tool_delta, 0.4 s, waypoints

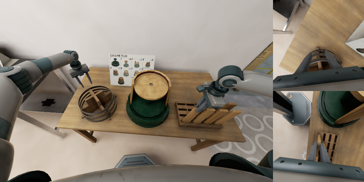R 363 539 290, 0 100 0, 7 0 100, 14. L -419 642 580, 3 100 -4, 79 0 61, 60. Base. Head -5 52. Camera 786, 0 79 62, 100 0 0

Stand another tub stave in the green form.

R501501463500500500486 L500500500 B500500500
